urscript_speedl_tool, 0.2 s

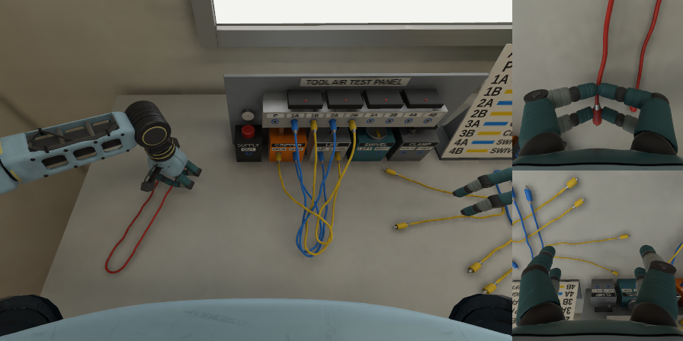R 449 424 183, 0 100 0, -100 0 0, 112, tips 19 -66 131, 19 66 131, -19 66 131, -19 -66 131. L -205 582 310, -1 100 -1, -95 0 30, 0, tips 19 7 107, 19 -7 107, -19 -12 107, -19 11 107. Base. Head 0 60. Camera 615, 0 86 51, 100 0 0

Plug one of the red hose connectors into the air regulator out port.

speedl(in_tool([0.000, 0.000, 0.000, 0.00, 0.00, 0.00]), a=5) # right
rq_move(0) # right
set_thumb([0.000, 0.000, 0.000]) # right
set_index([0.000, 0.000, 0.000]) # right
set_middle([0.000, 0.000, 0.000]) # right
set_ring([0.000, 0.000, 0.000]) # right
speedl(in_tool([0.001, 0.003, -0.004, 0.00, 0.00, 0.00]), a=5) # left
rq_move(255) # left
set_thumb([0.000, 0.000, 0.000]) # left
set_index([0.000, 0.000, 0.000]) # left
set_middle([0.000, 0.000, 0.000]) # left
set_ring([0.000, 0.000, 0.000]) # left
set_base([0.000, 0.000, 0.00])
set_head([0.00, 0.00])
